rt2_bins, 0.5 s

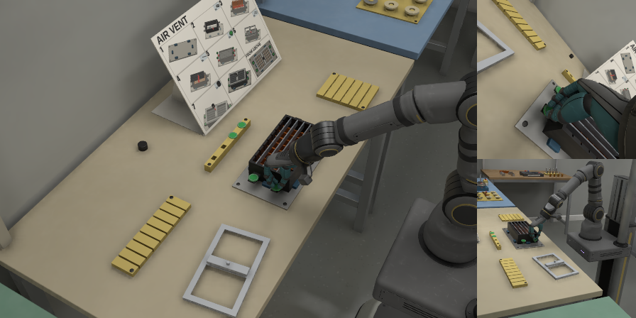R 471 98 908, 0 0 -100, 100 0 0, 4, tips 13 31 105, 20 48 105, 6 47 105. Base. Camera 75 924 1922, 36 -60 -71, -86 -50 -2

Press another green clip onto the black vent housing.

0 128 128 131 128 128 128 200 128 118 128 129 133 127 128 135 128 128 128 128
